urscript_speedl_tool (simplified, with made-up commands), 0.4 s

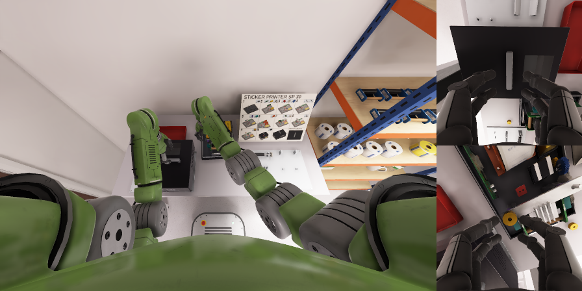R -68 706 451, 0 100 1, 93 0 -37, 33, tips 18 -24 146, 18 25 147, -18 23 147, -18 -23 147. L -252 637 313, 0 100 0, 0 0 100, 46, tips 18 31 147, 18 -31 146, -18 -31 147, -18 31 146. Base. Head 0 60. Camera 824, 0 87 50, 100 0 0

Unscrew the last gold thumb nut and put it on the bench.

right: speedl(in_tool([0.003, -0.012, 0.000, 0.00, 0.00, 0.71]), a=5)
right: rq_move(192)
right: set_thumb([0.000, 0.000, 0.000])
right: set_index([0.000, -0.003, 0.000])
right: set_middle([0.000, 0.000, 0.000])
right: set_ring([0.000, 0.000, 0.000])
left: speedl(in_tool([0.000, 0.000, 0.000, 0.00, 0.00, 0.00]), a=5)
left: rq_move(161)
left: set_thumb([0.000, 0.000, 0.000])
left: set_index([0.000, 0.000, 0.000])
left: set_middle([0.000, 0.000, 0.000])
left: set_ring([0.000, 0.000, 0.000])
set_base([0.000, 0.000, 0.000])
set_head([0.00, 0.00])
